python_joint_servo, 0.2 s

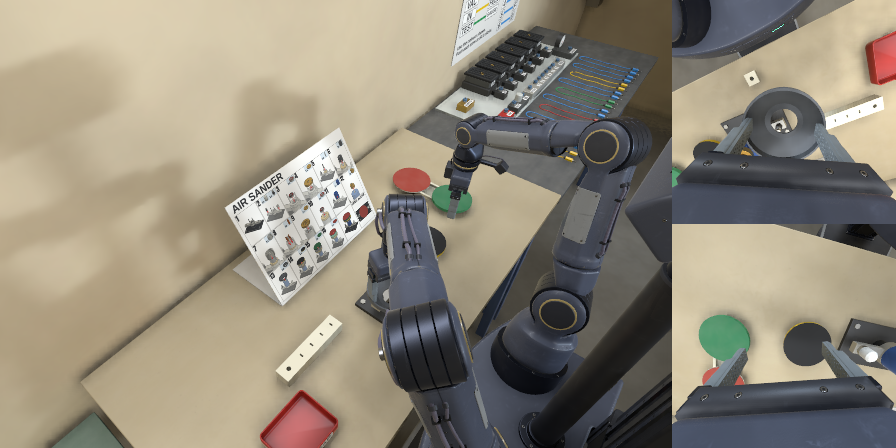R joints -5 10 -24 98 -16 67 -31, 400 -378 150, 0 0 -100, -30 96 0, 107. L joints -32 23 14 98 -20 76 25, 351 0 195, -1 0 -100, 48 88 0, 89. Torso joints 480. Base. Camera 89 508 969, 44 -54 -72, -77 -63 -1
right.servo_j([-0.082, 0.172, -0.423, 1.713, -0.281, 1.164, -0.535])
right.gripper.move(0.107)
left.servo_j([-0.553, 0.399, 0.251, 1.715, -0.347, 1.319, 0.434])
left.gripper.move(0.089)
torso.move(0.480)
base.move(0.000, 0.000, 0.000)

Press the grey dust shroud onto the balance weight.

right.servo_j([-0.082, 0.173, -0.423, 1.713, -0.279, 1.165, -0.536])
left.servo_j([-0.617, 0.516, 0.260, 1.503, -0.353, 1.424, 0.466])
left.gripper.move(0.093)
